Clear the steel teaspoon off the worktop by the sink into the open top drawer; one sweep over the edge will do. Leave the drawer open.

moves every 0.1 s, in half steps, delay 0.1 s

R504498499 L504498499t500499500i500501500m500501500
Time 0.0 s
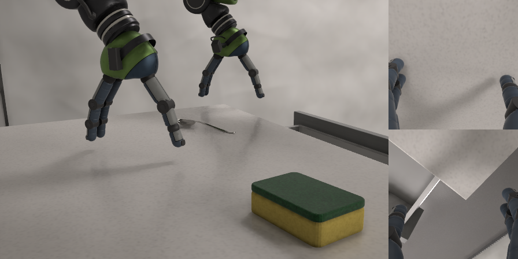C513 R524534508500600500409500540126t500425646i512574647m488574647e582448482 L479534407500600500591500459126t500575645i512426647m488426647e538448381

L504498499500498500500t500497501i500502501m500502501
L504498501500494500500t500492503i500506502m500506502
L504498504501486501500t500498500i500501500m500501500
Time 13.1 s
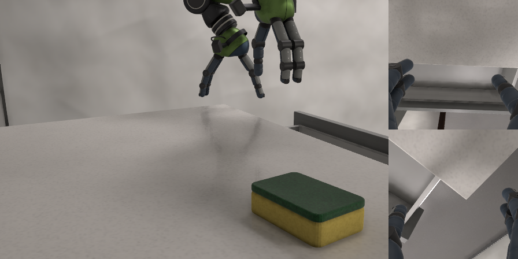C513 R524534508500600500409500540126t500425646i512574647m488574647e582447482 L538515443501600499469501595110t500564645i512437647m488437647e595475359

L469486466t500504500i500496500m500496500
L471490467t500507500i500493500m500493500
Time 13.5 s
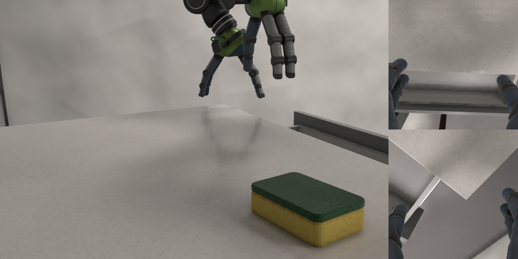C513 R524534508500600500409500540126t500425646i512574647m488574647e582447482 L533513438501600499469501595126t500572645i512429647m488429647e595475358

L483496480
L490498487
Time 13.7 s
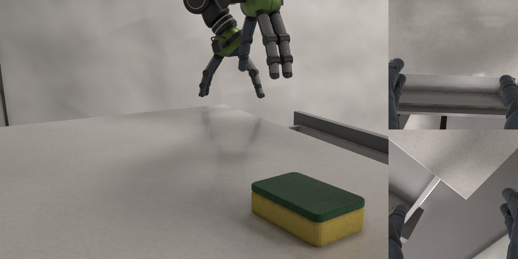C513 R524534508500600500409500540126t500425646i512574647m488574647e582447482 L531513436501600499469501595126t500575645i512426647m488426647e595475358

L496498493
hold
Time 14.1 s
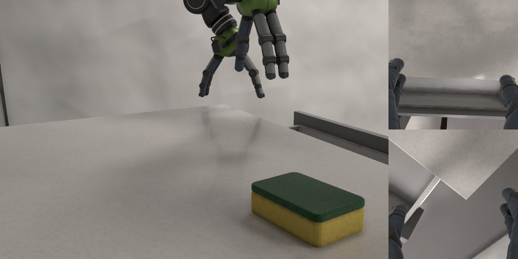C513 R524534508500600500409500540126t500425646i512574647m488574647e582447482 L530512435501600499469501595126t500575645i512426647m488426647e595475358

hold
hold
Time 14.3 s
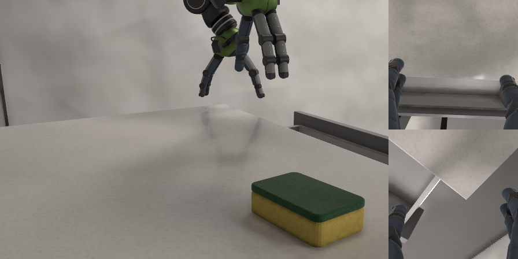C513 R524534508500600500409500540126t500425646i512574647m488574647e582447482 L530512435501600499469501595126t500575645i512426647m488426647e595475358

hold
hold
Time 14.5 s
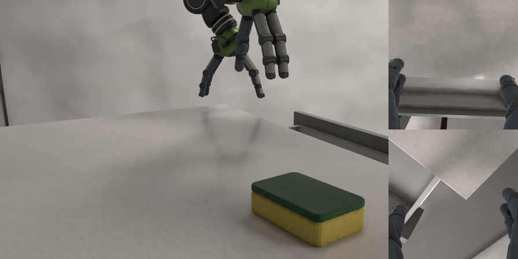C513 R524534508500600500409500540126t500425646i512574647m488574647e582447482 L530512435501600499469501595126t500575645i512426647m488426647e595475358

hold
hold
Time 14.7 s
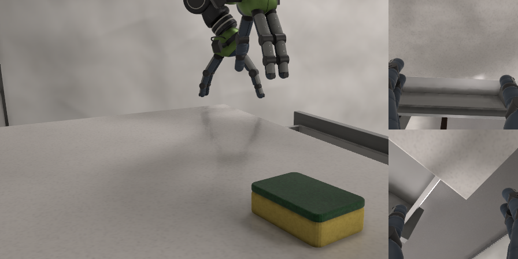C513 R524534508500600500409500540126t500425646i512574647m488574647e582447482 L530512435501600499469501595126t500575645i512426647m488426647e595475358

done
